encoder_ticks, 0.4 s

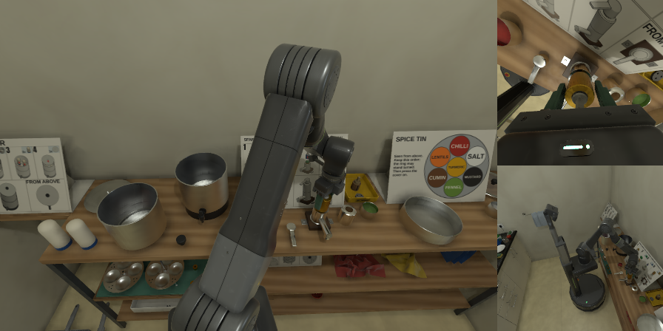R joints 45 46 84 0 50 -71, 377 -413 901, 0 0 -100, 43 -90 0, 56. Torso joints 480. Base. Camera -86 -23 1531, 74 -18 -65, -24 -97 0
2563,2569,3008,2048,2617,1241,56,480,0,0,2048

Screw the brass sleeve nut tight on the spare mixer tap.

2564,2568,3009,2049,2615,706,56,480,0,0,2048
